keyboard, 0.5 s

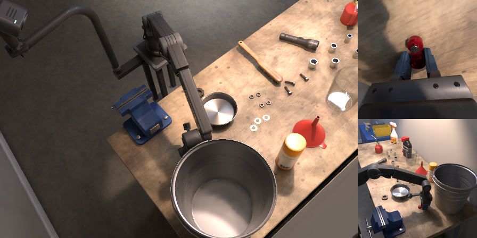R -50 1052 414, 0 100 0, 92 0 39, 30. Camera 1067, -9 87 49, 99 10 0

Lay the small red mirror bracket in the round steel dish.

> d3 r32 w6 x29
